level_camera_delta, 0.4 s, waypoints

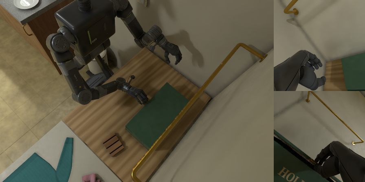R 141 1166 461, 67 44 -60, 38 -90 -23, 3, tips 15 34 124, 21 52 125, 4 51 124, -12 49 121, -28 49 109. L 290 958 647, 25 94 -23, -89 32 33, 30, tips 15 -24 124, 21 -69 126, 4 -69 125, -13 -70 122, -27 -71 110. Base. Camera 2052, 6 91 41, 100 -7 0

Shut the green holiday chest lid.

R498508502500500499497t499514496i500495498m500496498r499499499l500500500 L500500500500500500501t500500500i500500500m500500500r500500500l500500500
